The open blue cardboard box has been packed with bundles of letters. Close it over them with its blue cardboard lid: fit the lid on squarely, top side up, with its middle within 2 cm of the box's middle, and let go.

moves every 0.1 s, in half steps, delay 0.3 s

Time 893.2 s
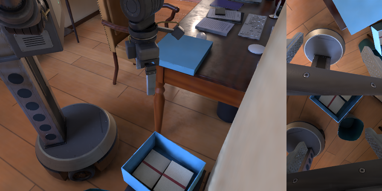C544 R498593363500600500525500403110e445506335 L502597491500600500525500403110e450504527

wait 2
R502506502504502500500
R504514502510502497500
R508526503516504496500e491530473
R513538505522506495500e488540465
R517546510529510493500e487554459
R520556516535512492500e484572448
R523564522539512489500e484588446
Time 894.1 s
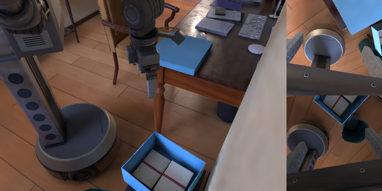C544 R499598364502600509523508403110e444511331 L502597491500600500525500403110e450504527

R528572529543514489500e481604444
R533576540549516486500e480616448
R536578550551518488500e483628454
R537578562553520488500e488640465
R539578574555520488500e489652473
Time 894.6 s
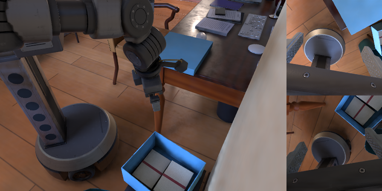C544 R505614370513590541514539409110e440533318 L502597491500600500525500403110e450504527

R540576588557520487500e493658489
R540572600557520489500e498660504
R539566610555522490500e502650518
R536558617551520492500e508644531
R532548621550520494500e513638545
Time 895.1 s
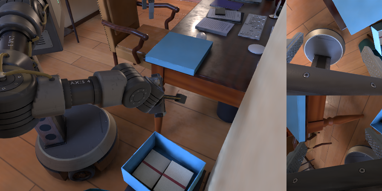C544 R515632388529562573507575434110e438569313 L502597491500600500525500403110e450504527

R527538626548518496500e514630555
R519530627544516497500e515622563
R514520623540514497500e518608566
R510512620536512500500e518596570
R507506610532510500500e518580568
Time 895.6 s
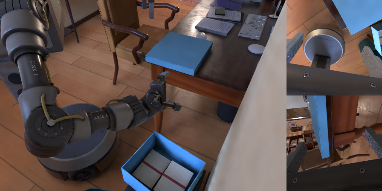C544 R522644417543527586502595469110e442602324 L502597491500600500525500403110e450504527

R503500596526508501500e515566563
R499498581522506501500e512554555
R499496564518504500500e511540545
R497496547512502501500
R498498530508502501500
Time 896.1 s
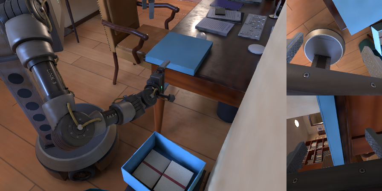C544 R523645443550505587500600494110e446621340 L502597491500600500525500403110e450504527

hold
hold
hold
R510500517498498498460
R518500532498498498460
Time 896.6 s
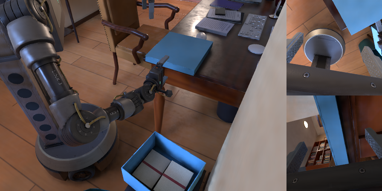C544 R523645449551500586500600500110e446625345 L502597491500600500525500403110e450504527

R521500538500498500460
R515500526500500500460
R510500515500500500474
hold
hold
R498498500500500500460
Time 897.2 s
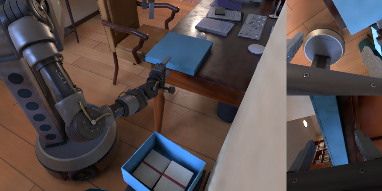C544 R527645456550500587500600500060e450627351 L502597491500600500525500403110e450504527

R498498500500500500460
R500498500500500500460
hold
R500498500
R500488500
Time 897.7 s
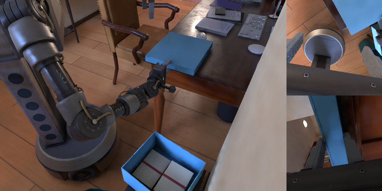C544 R527645456550500587500600500033e450627351 L502597491500600500525500403110e450504527

R498472496
R492452487
R485442478
R488456481
hold
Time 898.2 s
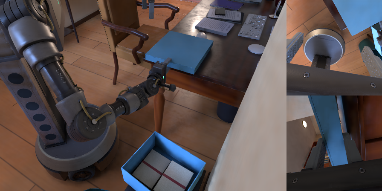C544 R526641455550501587500600499033e450625348 L502597491500600500525500403110e450504527

hold
R500500502
hold
R492496485502508498500e488496487
R481492460502524500500
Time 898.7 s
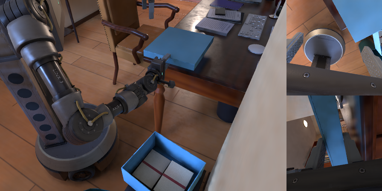C544 R525635453550501587500600499033e450622345 L502597491500600500525500403110e450504527

R471488437502536500500
R463482428502540500500
R463480426502540500500
R463480426502540500500
R463480426502542500500
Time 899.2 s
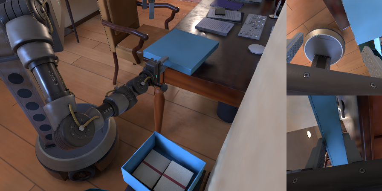C544 R520633442566501575500600500033e440622338 L502597491500600500525500403110e450504527

R463482428502542500500
R463486428502542500500
R463490428502540498500
R463498428500540500500
R463504428502542500500
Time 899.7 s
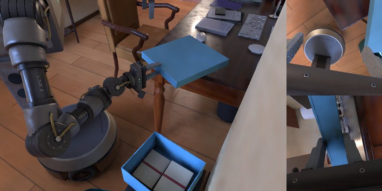C544 R512629424588501548498600500033e422626335 L502597491500600500525500403110e450504527

R466512429502542500500
R466522431502542500500e422542553
R466532433502542500500
R466544435502542500500
R467558439502542500500
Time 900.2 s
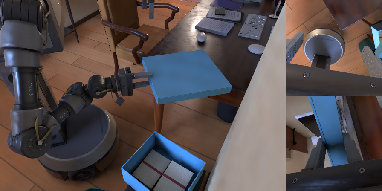C544 R502632405599502512497600502033e402635344 L502597491500600500525500403110e450504527

R467572441502542502500
R469584445502542502500
R472596449500540500500
R475606457500538500500
R477612460502538500500e477530597
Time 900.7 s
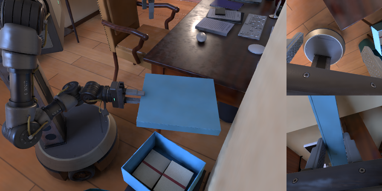C544 R494648391597504477497600505033e387643360 L502597491500600500525500403110e450504527

R482614466502536502500e486530606
R482616468502534502500e491526616
R482616470500532502500e509524610
R480618470502532500500e532522605
R486594480500524500500
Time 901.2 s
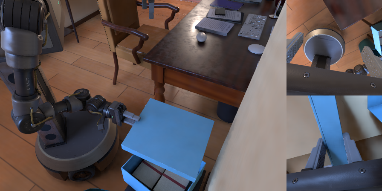C544 R489676381586504449499600507033e382650384 L502597491500600500525500403110e450504527

R493550489
R498516496500504502500
hold
hold
R507522495500500498500
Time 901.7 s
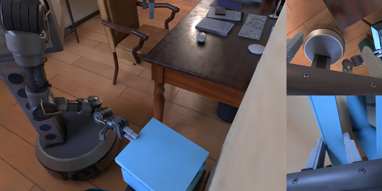C544 R487691378578505438499600507033e388653399 L502597491500600500525500403110e450504527

R515542490502500498500
R515546490
R509532495502500502500
R502516498502500504500
R502508500
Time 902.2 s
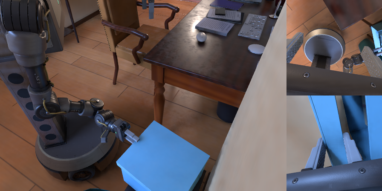C544 R489697376578505438500600508033e392654401 L502597491500600500525500403110e450504527

R505504505
R509504511498500500500
R510504513496500502500
R505504509495500505500
R503502506495500507500
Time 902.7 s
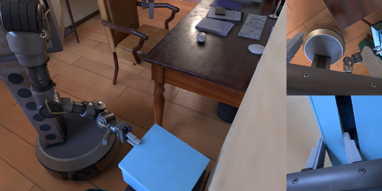C544 R490700377578508438498600509033e394655403 L502597491500600500525500403110e450504527

R500504504495498509500
R496504502499498508500
R496504500503498508500
R496502498507498507500
R496500498
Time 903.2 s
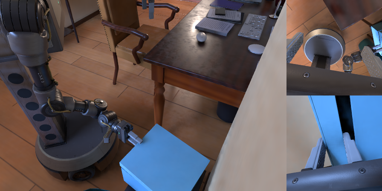C544 R491701378577511437491599506033e395655403 L502597491500600500525500403110e450504527

hold
R496500502500500502500
hold
hold
hold
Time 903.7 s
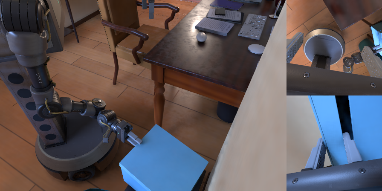C544 R490702378577515438488599509033e392654401 L502597491500600500525500403110e450504527

R498500500500500502514
R498500500500500502505
hold
hold
hold
hold
